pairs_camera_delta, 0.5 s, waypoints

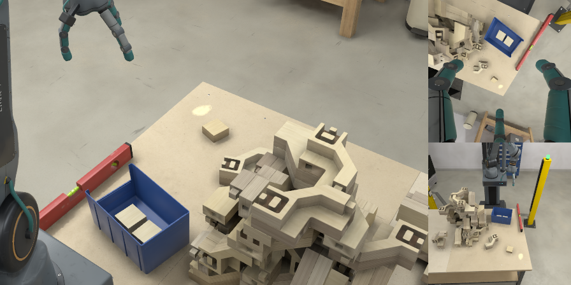R -223 -202 1152, 16 70 69, -72 -39 57, 138, tips 0 -77 147, 66 39 147, -66 39 147. Camera 1189, -1 -73 -68

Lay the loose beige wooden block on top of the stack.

position x=+110 y=-22 z=+93 rotation rx=+3.3 ry=+10.2 rz=-1.5 grip=-35 thumb thumb_x=+0 thumb_y=+14 thumb_z=+0 index index_x=-18 index_y=-10 index_z=+0 middle middle_x=+18 middle_y=-10 middle_z=+0
